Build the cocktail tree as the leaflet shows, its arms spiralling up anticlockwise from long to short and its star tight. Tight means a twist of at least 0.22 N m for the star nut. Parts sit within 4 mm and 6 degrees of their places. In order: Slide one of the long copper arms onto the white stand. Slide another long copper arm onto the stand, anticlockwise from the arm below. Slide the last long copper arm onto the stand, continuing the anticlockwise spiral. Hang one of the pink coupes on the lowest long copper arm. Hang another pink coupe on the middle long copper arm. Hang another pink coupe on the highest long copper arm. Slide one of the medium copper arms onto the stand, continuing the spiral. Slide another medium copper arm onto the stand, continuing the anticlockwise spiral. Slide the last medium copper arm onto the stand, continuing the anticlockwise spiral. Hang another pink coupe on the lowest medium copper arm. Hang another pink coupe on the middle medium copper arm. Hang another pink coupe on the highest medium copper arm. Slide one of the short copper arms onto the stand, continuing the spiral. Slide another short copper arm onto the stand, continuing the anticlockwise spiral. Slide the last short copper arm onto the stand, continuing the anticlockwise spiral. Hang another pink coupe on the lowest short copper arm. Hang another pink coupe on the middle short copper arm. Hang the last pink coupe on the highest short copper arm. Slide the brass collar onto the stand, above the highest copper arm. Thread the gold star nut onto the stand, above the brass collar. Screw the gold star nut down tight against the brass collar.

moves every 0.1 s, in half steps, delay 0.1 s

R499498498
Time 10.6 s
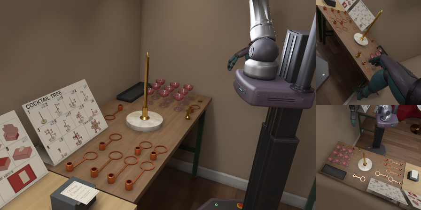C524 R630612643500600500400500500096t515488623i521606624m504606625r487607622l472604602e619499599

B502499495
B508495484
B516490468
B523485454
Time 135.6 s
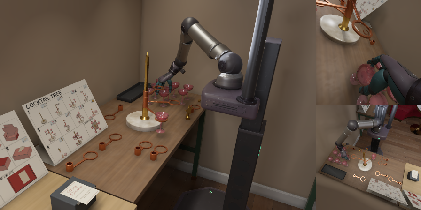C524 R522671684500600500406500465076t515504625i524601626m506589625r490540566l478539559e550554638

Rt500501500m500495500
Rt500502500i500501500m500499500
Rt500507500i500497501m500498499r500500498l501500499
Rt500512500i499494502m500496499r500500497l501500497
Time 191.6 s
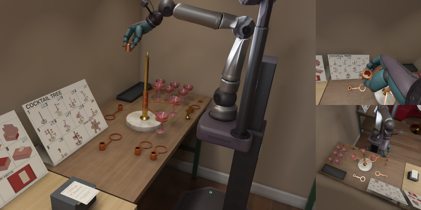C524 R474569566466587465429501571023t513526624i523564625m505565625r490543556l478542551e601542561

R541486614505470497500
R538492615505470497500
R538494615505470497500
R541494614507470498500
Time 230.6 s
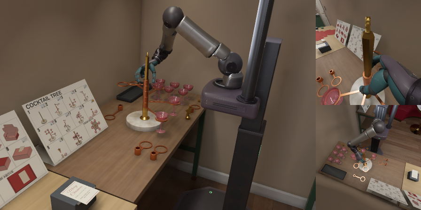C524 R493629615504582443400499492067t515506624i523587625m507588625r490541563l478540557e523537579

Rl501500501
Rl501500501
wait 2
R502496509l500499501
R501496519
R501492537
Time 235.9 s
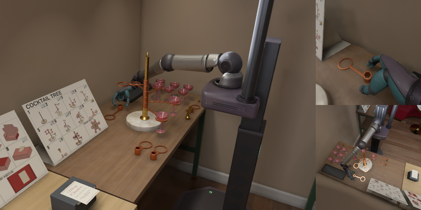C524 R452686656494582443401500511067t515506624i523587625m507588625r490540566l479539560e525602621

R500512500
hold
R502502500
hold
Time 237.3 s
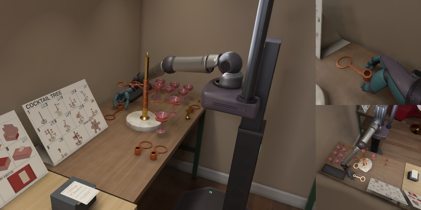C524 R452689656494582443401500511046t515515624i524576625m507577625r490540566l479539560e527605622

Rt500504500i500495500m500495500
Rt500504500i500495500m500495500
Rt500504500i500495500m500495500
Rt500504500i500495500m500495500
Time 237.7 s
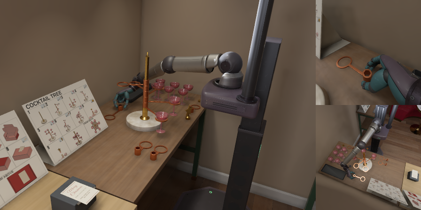C524 R452689656494582443401500511036t515520624i524570625m506571625r490540566l479539560e527605622

Rt500504500i500495500m499500500
Rt500504500i500495500m500501500
Rt500504500i500495500m500502500
Rt500504500i500499500
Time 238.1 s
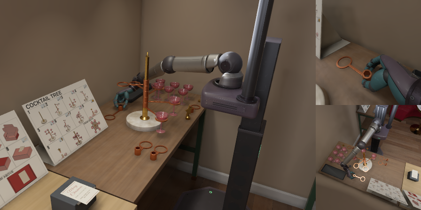C524 R452689656494582443401500511029t515524624i524566626m506571625r490540566l479539560e527605622

Rt500505499i499496499m500497499
Rt501517495i498490497m500491497r500500497l500501498
Rt502528490i498484494m499486495l501500497
Rt503531489i498482494m499486495r500500497l501500497
R502498499t503531489i497482494m499486495r500500497l501501497
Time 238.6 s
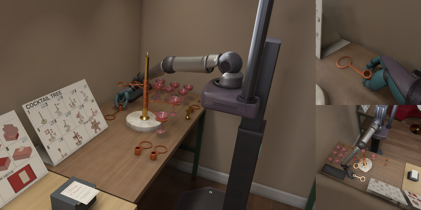C524 R452689656494582443401500511025t515527624i524565626m506568624r490540564l479539558e527605622

Ri497482494r500500497l501500497
Rt504531488r500500497l500500498
Rt504527490i498483494m500488496r500500497l500500498
Rt503521493i498486495m500491497l500500498
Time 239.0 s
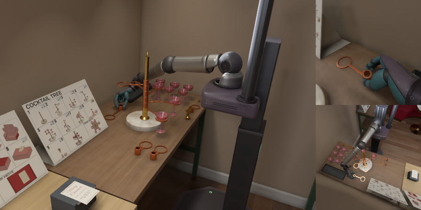C524 R452689656494582443401500511024t515527624i524565626m505568624r490540560l479539554e527605622

Rr500501497l500501498
Rm500491497
R502494499i497487496l500501499
R502488499
R500476498r499501499l500501499
R500462500t503523492i498485495m500490497
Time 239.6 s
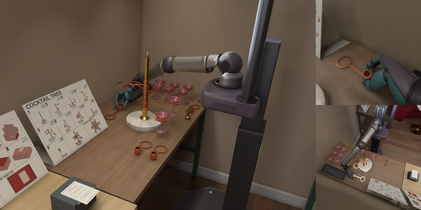C524 R452688656494582443401500511025t515527624i523565626m506568624r490541557l479541552e526604621

R500448500t503526491i498484494m500489496r500501499l500501499
R500434502t503529490i498482494m500487496r500502499
R497418503t503531488i498481493m500487495e481446485
R497402505e482438483
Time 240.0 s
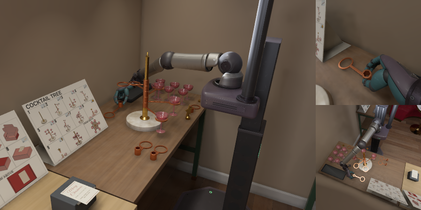C524 R452680656494582443401500511024t515527624i523565626m506567624r490542556l478542551e523595619

R497390505e484432483
R497384505e489428485
R499380506e493428486
R500380502e495432486
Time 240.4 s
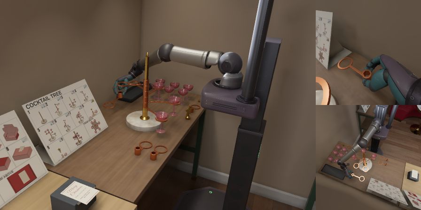C524 R451662657494582443401500511024t515527624i524564626m506567624r490543556l478542551e520583616

R500380502e499434487
R500380502e503438488
R498378500e505438489
R500380498e507440489
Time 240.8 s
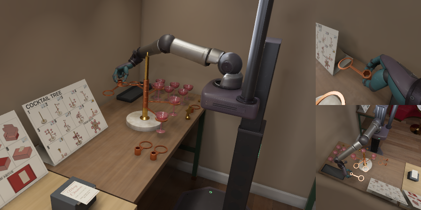C524 R450644658494582443401500511024t515527624i524564626m506567624r490543556l478542551e520574613

R505378495e508436486
R511378490e507434479
R519380482e509430471
R527386476498502500500e511428464
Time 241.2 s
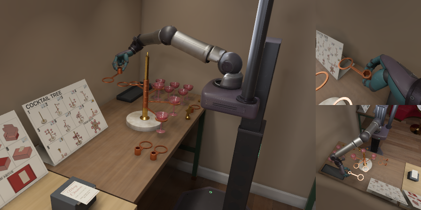C524 R451624657494582443401500511024t515527624i524564626m506567624r490543556l478542551e521562610

R532390471t505531488e513424458
R538390466500502500500e516424453
R541392461500502500500e520424447
R546396456e525426444
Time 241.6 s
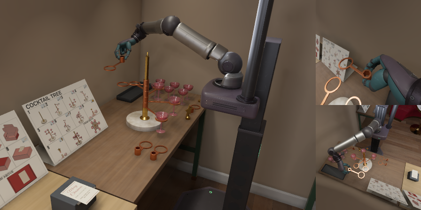C524 R456603652493582443401500513024t516527624i524564626m506567624r490543556l478542551e524545600

R551400455498504500500e527426443
R553404454
R557410448
R562416442500502502500
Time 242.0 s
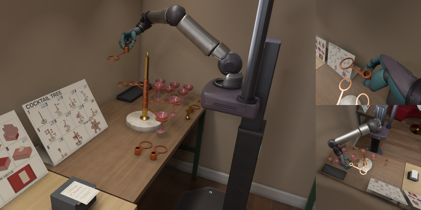C524 R464586644492582443401500515024t516527624i524564626m506567624r490543556l478542551e529532590

R568428435498502501500e547432430
R576440429498502501500e552436427
R577462425e556442428
R578482423496500501500e559446431
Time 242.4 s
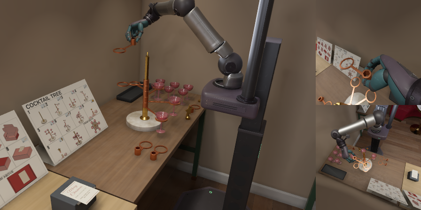C524 R474576635490581443401499516024t516527624i524564626m506567624r490543556l478542551e536523581

R572500428e557454440
R566510436e552462451
R557516448498500500500e543470461
R545516460
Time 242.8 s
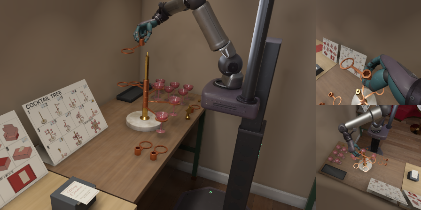C524 R487575621489580442401499517024t516527624i524564626m506567624r490543556l478542551e548513568

R535514470
R526510480
R518506488m499488496
R510502494
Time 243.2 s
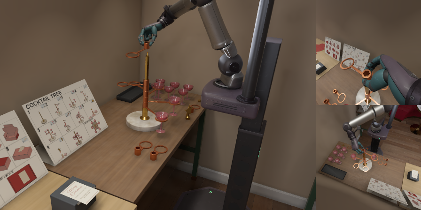C524 R492577616489580441401499517024t516527624i524564626m506567624r490543556l478542551e551511565

hold
hold
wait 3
R503498503
hold
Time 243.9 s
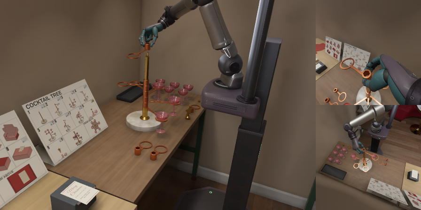C524 R493578615490580441401500517024t516527624i524564626m506567624r490543556l478542551e552510565

hold
hold
R504498501498498501500
R504500501496498501500
R503504503493496502500
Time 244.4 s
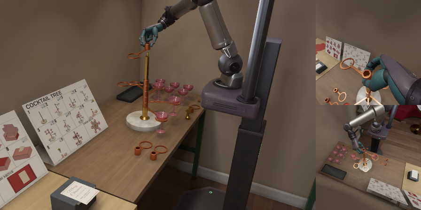C524 R493578616490580441401499516024t516527624i524564626m506567624r490543556l478542551e551511565

R501506502491494502500
R503508503489494503500
R503508503487494503500
R503514503489494503500
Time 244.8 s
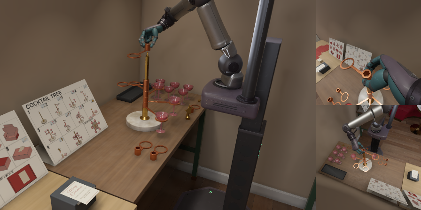C524 R493579616491576436401499513024t516527624i524564626m506567624r490543556l478542551e549512569

R503520503491494502500t503531488m500489497
R503526503
R502526500
R502520500
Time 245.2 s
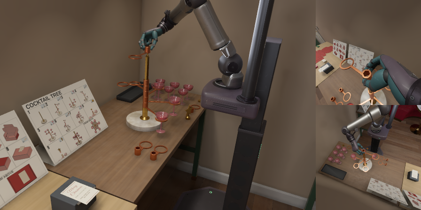C524 R493583616492574433401499510024t515527624i524564626m506567625r490543556l478542551e545514572

R502514500e487510501
hold
R504504501
hold
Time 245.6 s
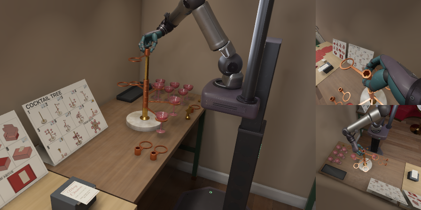C524 R493585616492574433401499510024t515527624i524564626m506567625r490543556l478542551e544515572

R504498501
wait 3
R504500499
R503502497
R503506497
R502508499
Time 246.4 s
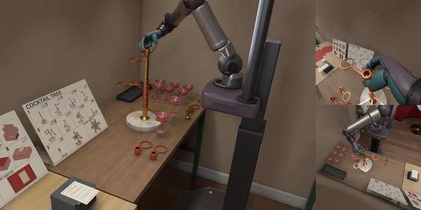C524 R493586616492574433401499511024t515527624i524564626m506567625r490543556l478542551e544516572

R502510499
R502512499
R502514499
R502516500
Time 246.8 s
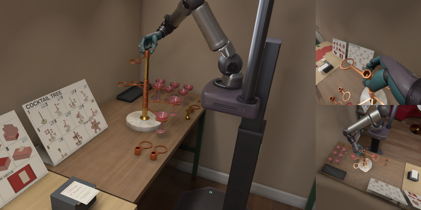C524 R493588615492574433401499510024t515527624i524564626m506567625r490543556l478542551e543516572

R502518500
R501520502
R502520500
R502522500
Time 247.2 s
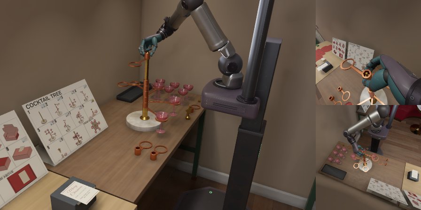C524 R493591616492574433401499510024t515527624i524564626m506567625r490543556l478542551e541517573

R502522499e485512502
R502520499
R502516499
R502510500
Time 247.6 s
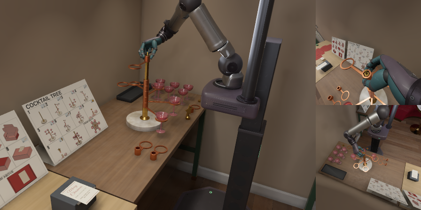C524 R493595616492574433401499511024t515527624i524564626m506567625r490543556l478542551e540519574

hold
hold
hold
R502504499
R502512499
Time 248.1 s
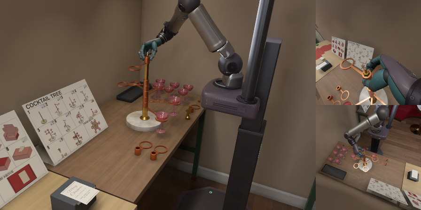C524 R493596616492574433401499510024t515527624i524564626m506567625r490543556l478542551e539519574

R502524499
R502534499
R500548498
R500558498e468530512
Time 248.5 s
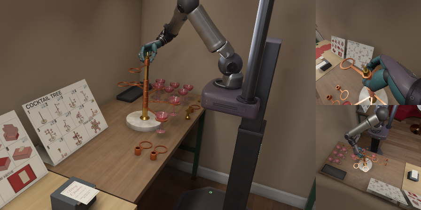C524 R493601616492574433401499510024t515527624i524564626m506567625r490543556l478542551e537522576

R502564499e465536516
R502566499e465536516
R502558499e471532515
R502546499
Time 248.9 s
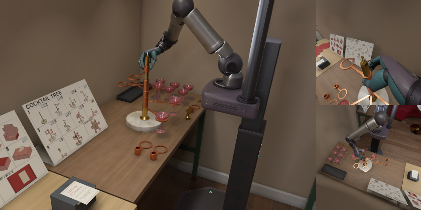C524 R493612616492574433401499510024t515527624i524564626m506567625r490543556l478542551e531527579

R503532497
R503522497
R503516497
R502514499
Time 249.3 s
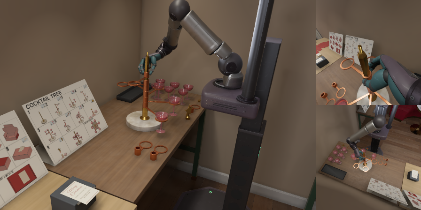C524 R493618616492574433401499510024t515527624i524564626m506567625r490543556l478542551e529530580

R502512499
R500512498
hold
Rt506531488m499488495
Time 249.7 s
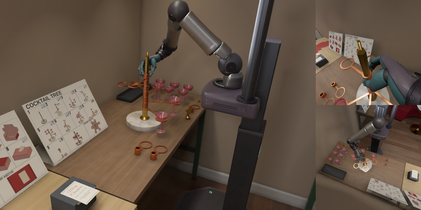C524 R493620616492574433401499511024t515527624i524564626m506567625r490543556l478542551e528531581

hold
hold
R503500497t502516495i498490497m500494498
Rt499500500i500500501m501500500
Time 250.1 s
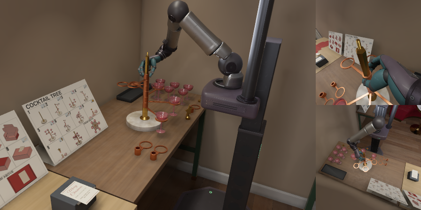C524 R493620616492574433401499510024t516527624i524564626m506567624r490543556l478542551e528531581

Rt499498500i500502500m500502500
Rt500496500i500504500m500504500
Rt500491500i500512499m500511500r500499502l500499501
R502500499t500479500i500523499m500522501r500497503l501497503
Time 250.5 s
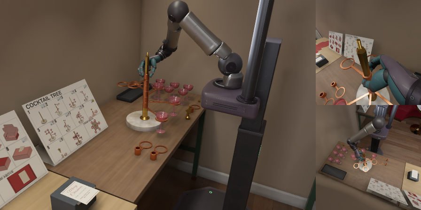C524 R493620615492574433401499510031t515523624i524568626m506570625r490543556l478542551e528531581

Rt500483500i500519499m500516500r500498506l501498505
Rt500490500i500510500r500499504
Rm500501500l500500502
Rr500500502l500500503
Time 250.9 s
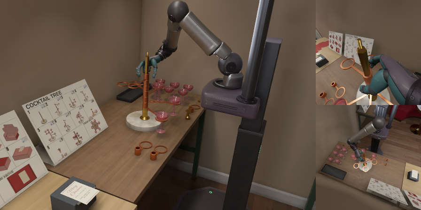C524 R493620615492574433401499510067t515506624i524588625m506588625r490541561l479539555e528531581

hold
Rr500500502l500500503
Rr500500502
Rr500500502
Rr500500502l500500501
hold
R501498502
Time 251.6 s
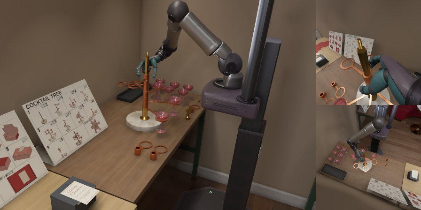C524 R493620615492574433401499510067t515505624i524588626m506588625r490541565l478539559e528531581

R502498509
R504496517
R506492533502500499500
R508490548e494512525
R512490567507498498500e492520537
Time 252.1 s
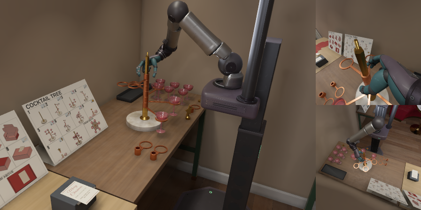C524 R493620619492574433401499510067t515505624i524588626m506588625r490541566l478539560e528532583

R515494578509496498500t500494500i500506500m500506500e492526547
R524500591513492499500t500487500i500511500m500514500e494528556
R533508597517490498500e494532563
R538516601521486499500i500507500e494536564
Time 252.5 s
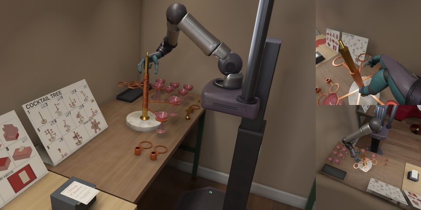C524 R496619632495578437400500507085t515496625i524596626m506597626r490541566l478539560e527536592

R542524600525484498500t500498500i500504500e496540563
R545528596527484501500e499540562
R548530595527484501500e503540561
R548530593527484501500e505538561
